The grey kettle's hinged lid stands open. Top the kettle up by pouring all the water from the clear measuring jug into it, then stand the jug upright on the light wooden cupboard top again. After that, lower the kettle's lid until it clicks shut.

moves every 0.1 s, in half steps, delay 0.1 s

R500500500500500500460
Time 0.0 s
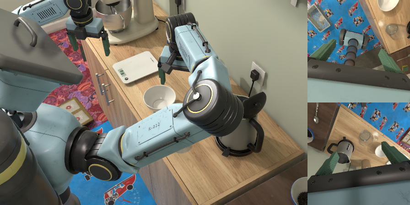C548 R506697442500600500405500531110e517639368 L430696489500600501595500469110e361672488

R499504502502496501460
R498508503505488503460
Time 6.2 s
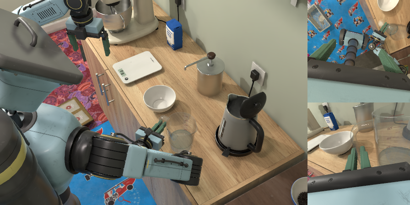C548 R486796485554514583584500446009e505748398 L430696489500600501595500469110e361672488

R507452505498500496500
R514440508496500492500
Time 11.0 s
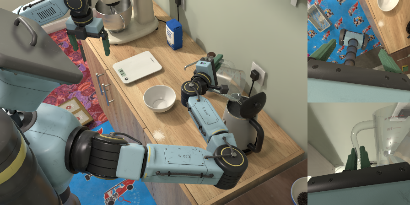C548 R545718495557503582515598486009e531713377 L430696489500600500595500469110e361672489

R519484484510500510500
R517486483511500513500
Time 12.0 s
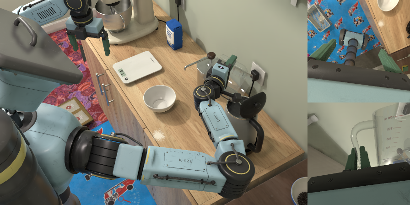C548 R554713487557499582495600505009e533707368 L430696489500600501595500469110e361672489

hold
hold
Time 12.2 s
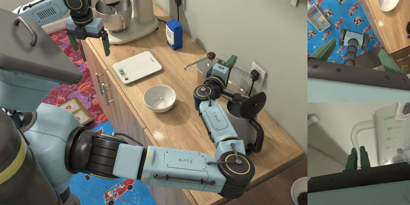C548 R554713487557499582495600505009e533707368 L430696489500600501595500469110e361672489

hold
hold
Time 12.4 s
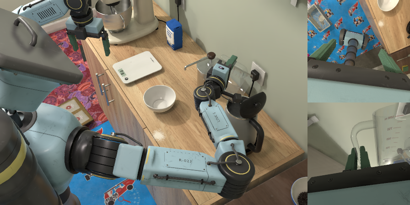C548 R554713487557499582495600505009e533707368 L430696489500600501595500469110e361672489

hold
hold
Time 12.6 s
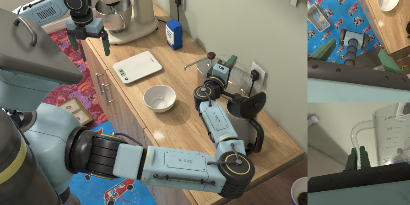C548 R554713487557499582495600505009e533707368 L430696489500600501595500469110e361672489

hold
R489500509495500497500
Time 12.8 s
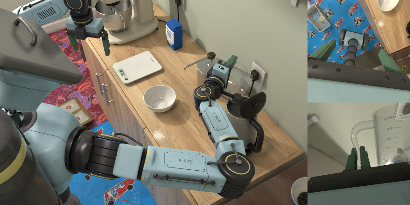C548 R554713487557499582495600505009e533707368 L430696489500600501595500469110e361672488

R475500521490500490500
R453506535481500479500e498522540
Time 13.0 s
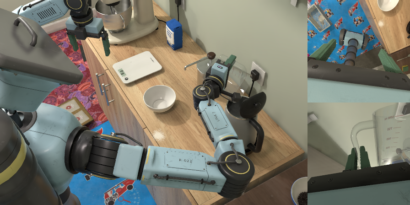C548 R552713489557500582498600501009e533708370 L430696489500600501595500469110e361672488

R436512545475498470500
R426520548470498466500
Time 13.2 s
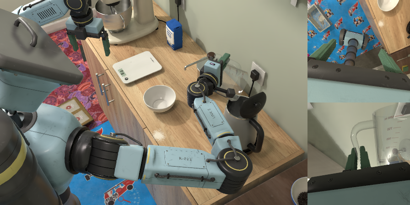C548 R545714494557502582509599491009e532712376 L430696489500600501595500469110e362672488

R424530544468498465500
R423538536470496463500
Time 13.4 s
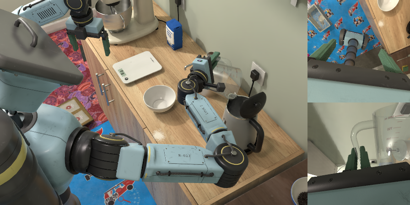C548 R537718499557505582522595479009e530716382 L430696489500600501595500469110e362672488

R423546529470496463500
R422554520468494462500
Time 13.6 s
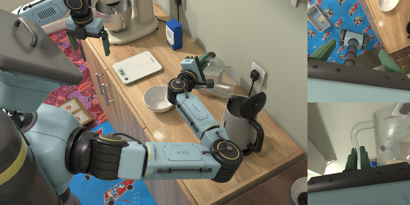C548 R528723502556506582535588469009e528719388 L430696489500600501595500469110e362672488

R422560513468494462500
R424570503470494463500
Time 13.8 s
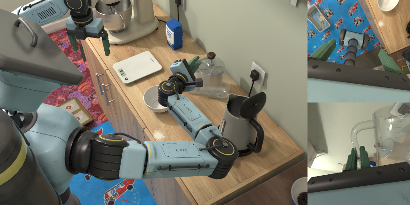C548 R519729504555509583548578460009e526723392 L430696489500600501595500469110e362672488

R428576498470494463500
R434580490471494462500e477528525
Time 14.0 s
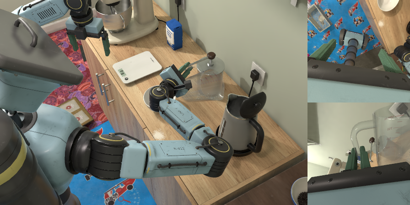C548 R511738503555510583559565453009e523727395 L430696489500600501595500469110e362672488

R437584482471494462500e476526520
R441588473471494465500
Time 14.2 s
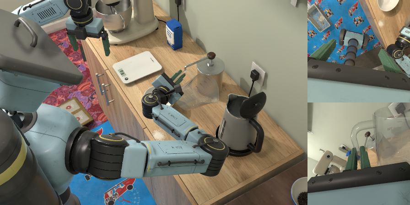C548 R504747502555512583569550448009e521729397 L430696489500600501595500468110e362672488

R447590467473494466500
R452592463476494465500
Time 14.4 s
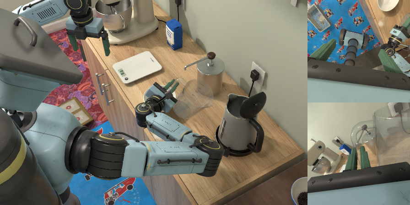C548 R498757498554513583575535445009e518733398 L430696489500600501595500468110e361672488

R455594463477494467500
R459596461478494469500
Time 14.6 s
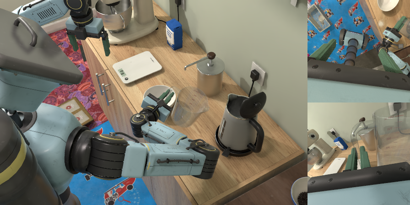C548 R494768494554513583580521444009e515737398 L430696489500600501595500469110e361672488

R466596461481494472500e473534500
R476592465485496477500e473530500
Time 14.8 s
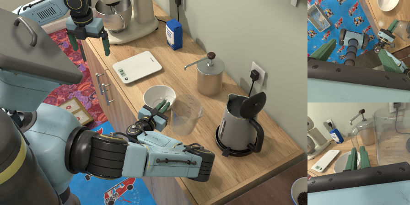C548 R490778490554514583583508445009e512741398 L430696489500600501595500469110e361672488

R482584470487498483500e471530499
R484570481491498491500e473528500
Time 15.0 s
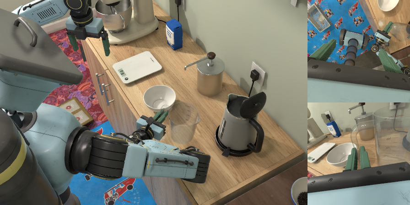C548 R488788486554514583584500445009e509745397 L430696489500600501595500469110e361672488

R487556491e473524503
R492538497e479516505
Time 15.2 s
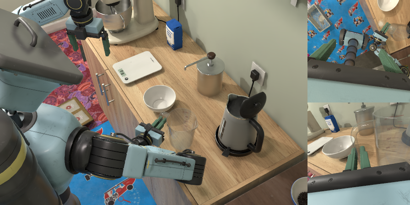C548 R486794485554514583584498446009e506747398 L430696489500600501595500469110e361672488

R497524498500500500500
R498512499
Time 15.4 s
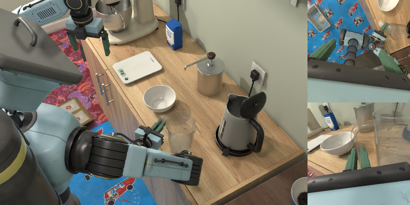C548 R486797485554514583584498446009e505748398 L430696489500600501595500468110e361672488

hold
hold
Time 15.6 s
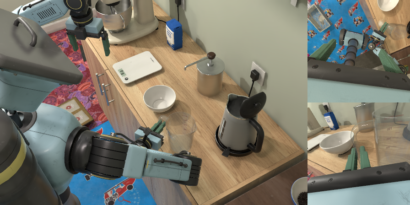C548 R486797485554514583584497446009e504749398 L430696489500600501595500469110e361672488

hold
R500500500502500501523
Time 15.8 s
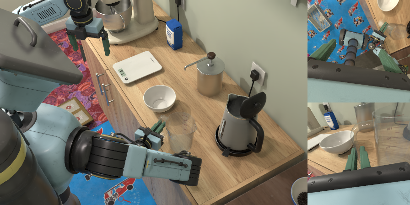C548 R486797485554514583584497446010e504749398 L430696489500600501595500469110e361672488

hold
hold
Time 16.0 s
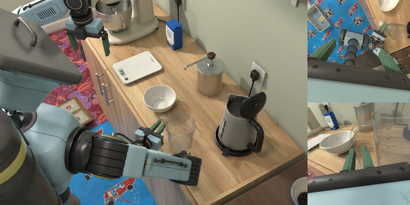C548 R486797485554513583584498446031e504749398 L430696489500600501595500469110e361672488

hold
hold
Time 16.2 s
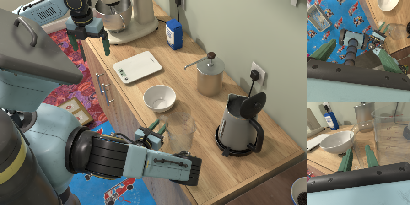C548 R486797485554513583584498446032e504749398 L430696489500600501595500469110e361672488

R495498489
R487494473
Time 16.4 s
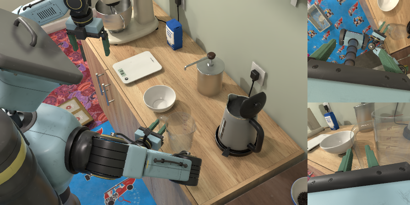C548 R485797484554513583584498446032e504749398 L430696489500600501595500469110e361672488

R476480448
R467460425
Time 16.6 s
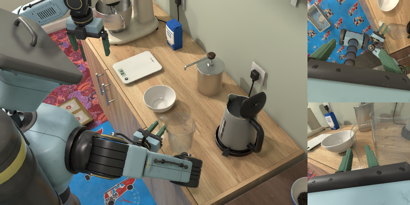C548 R483795479554514583584498446032e505749395 L430696489500600500595500469110e361672488

R477442408502502504500
R497430402507506510500e540476447
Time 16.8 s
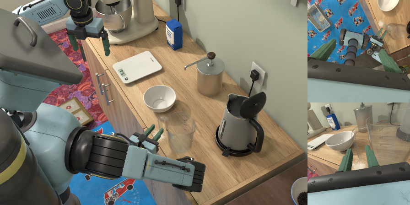C548 R480789469554514583584499446032e509748389 L430696489500600500595500469110e361672488

R525424407516508519500
R549422414523512526510
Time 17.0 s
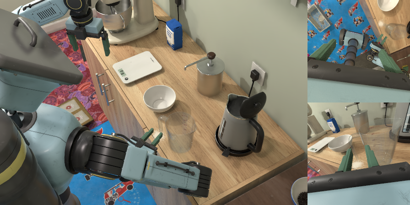C548 R481781459555514582582508444032e514744383 L430696489500600500595500469110e361672488

R573424429528514533500
R587428444532514535500
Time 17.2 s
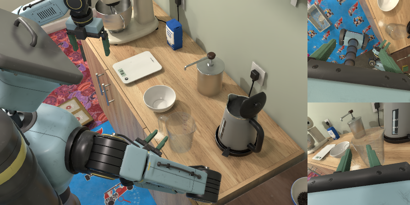C548 R489773451558513581577523441042e520737375 L430696489500600501595500469110e361672488

R600434456532514535500
R608436466530514534500
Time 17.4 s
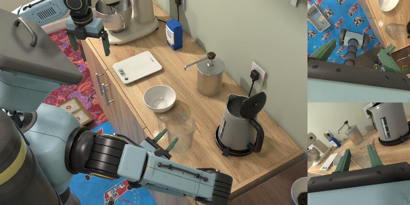C548 R499765446560511579570540441042e525727368 L430696489500600501595500469110e361672488

R616442475530512531500
R621448486530512531500
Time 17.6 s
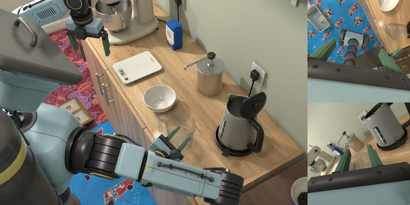C548 R512759443562510578562554443042e530715362 L430696489500600501595500469110e361672488

R622454494530512531500
R623458500531512529500
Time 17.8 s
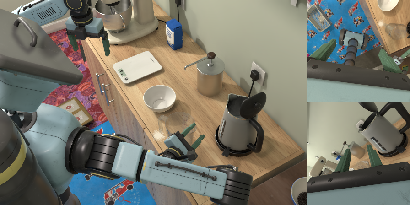C548 R525754442565509576552567448042e532704357 L430696489500600501595500469110e361672488

R624462505531512529500
R626464514532512530500
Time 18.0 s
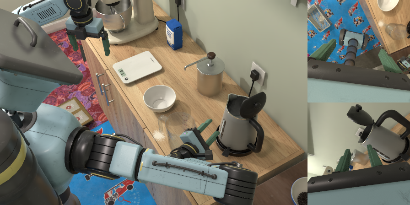C548 R539749443567507574542578454042e532696355 L430696489500600501595500469110e361672488

R623466521536512533500
R611470527537512534500
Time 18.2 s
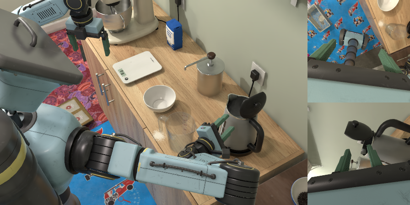C548 R552745445569506572531588464042e532692353 L430696489500600501595500469110e361672488

R590478530536510533500
R565488529533508529500
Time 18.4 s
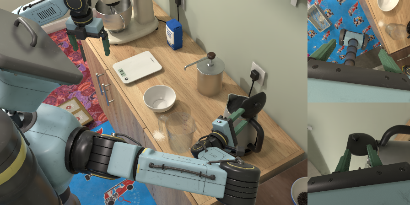C548 R563743448571504570518595475042e532692354 L430696489500600501595500469110e361672488

R540494523525506523500
R520498514517504514500
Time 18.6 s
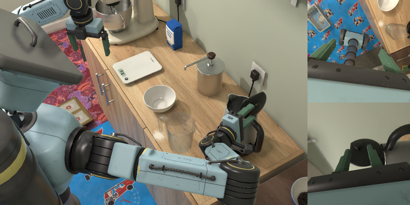C548 R568742451573504569509598485042e532693355 L430696489500600501595500469110e361672488

R507500505508504506500
R502502501
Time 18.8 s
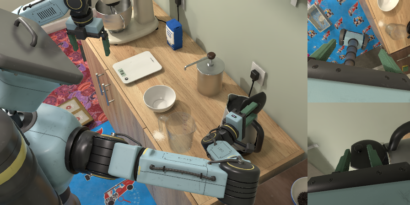C548 R569742451574503568506599489042e532694356 L430696489500600501595500469110e361672488

R499500502
hold
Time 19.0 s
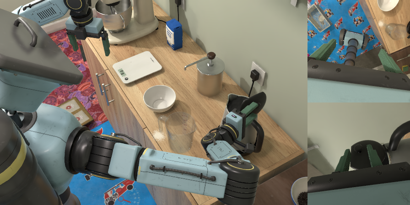C548 R569742451574503567506599489042e532694356 L430696489500600501595500469110e361672488

hold
hold
